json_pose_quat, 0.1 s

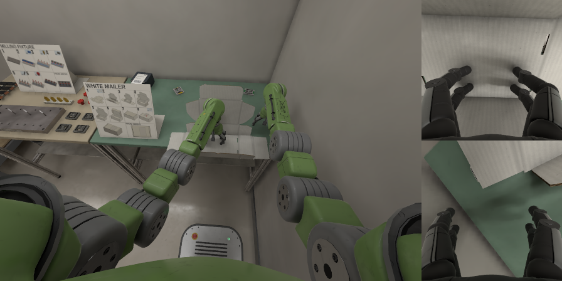R 693 -280 912, 9 -17 -98, 42 90 -12, 126, tips 18 -74 147, 18 74 146, -18 74 147, -18 -74 147. L 593 23 877, 1 -1 -100, -1 100 -1, 73, tips 18 44 146, 18 -44 146, -18 -44 146, -18 45 146. Base. Head 4 56. Camera 101 4 1604, 56 4 -83, 7 -100 0
{"right": {"position": [0.693, -0.280, 0.912], "rotation": [0.062, 0.209, 0.973, -0.076], "gripper": 0.126, "thumb": [0.018, -0.074, 0.147], "index": [0.018, 0.074, 0.146], "middle": [-0.018, 0.074, 0.147], "ring": [-0.018, -0.074, 0.147]}, "left": {"position": [0.593, 0.023, 0.877], "rotation": [0.005, -0.003, 1.000, -0.004], "gripper": 0.073, "thumb": [0.018, 0.044, 0.146], "index": [0.018, -0.044, 0.146], "middle": [-0.018, -0.044, 0.146], "ring": [-0.018, 0.045, 0.146]}, "base": [0.000, 0.000, 0.000], "head": [0.070, 0.979]}

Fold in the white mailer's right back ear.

{"right": {"position": [0.694, -0.280, 0.910], "rotation": [0.065, 0.209, 0.973, -0.078]}, "left": {"position": [0.591, 0.025, 0.866], "rotation": [-0.001, -0.002, 1.000, -0.001], "gripper": 0.072, "thumb": [0.019, 0.045, 0.147], "index": [0.018, -0.044, 0.147], "middle": [-0.018, -0.044, 0.147], "ring": [-0.018, 0.044, 0.147]}, "head": [0.068, 0.978]}
